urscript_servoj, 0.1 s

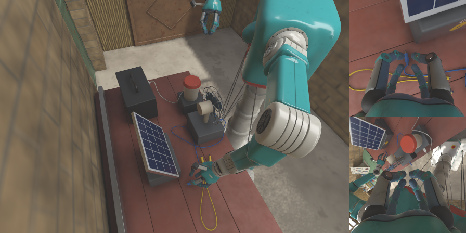R joints 95 39 -68 118 -80 59 59, 312 49 388, -5 54 -84, -77 -56 -31, 13, tips 0 -14 123, 13 0 123, 0 13 123, -14 0 123. L joints 22 102 -103 116 -46 -38 -71, 201 592 59, 56 19 -80, 77 -49 42, 26, tips 0 19 123, 19 0 123, 0 -20 123, -21 0 123. Torso joints 555. Base. Camera 189 866 848, 20 -56 -80, -95 -32 -1
servoj([1.6528, 0.6883, -1.1892, 2.0638, -1.3893, 1.0266, 1.0244]) # right
rq_move(229) # right
set_thumb([0.000, -0.014, 0.123]) # right
set_index([0.013, 0.000, 0.123]) # right
set_middle([0.000, 0.013, 0.123]) # right
set_ring([-0.014, 0.000, 0.123]) # right
servoj([0.3835, 1.7862, -1.7988, 2.0305, -0.7941, -0.6551, -1.2411]) # left
rq_move(202) # left
set_thumb([0.000, 0.019, 0.123]) # left
set_index([0.019, 0.000, 0.123]) # left
set_middle([0.000, -0.020, 0.123]) # left
set_ring([-0.021, 0.000, 0.123]) # left
set_torso([0.555])
set_base([0.000, 0.000, 0.0000])

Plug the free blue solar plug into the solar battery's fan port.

servoj([1.6525, 0.6884, -1.1893, 2.0647, -1.3898, 1.0262, 1.0250]) # right
rq_move(228) # right
set_thumb([0.000, -0.013, 0.123]) # right
set_index([0.012, 0.000, 0.123]) # right
servoj([0.3907, 1.7926, -1.7958, 2.0405, -0.7776, -0.6508, -1.2560]) # left
rq_move(206) # left
set_index([0.018, 0.000, 0.123]) # left
set_middle([0.000, -0.019, 0.123]) # left
set_ring([-0.019, 0.000, 0.123]) # left
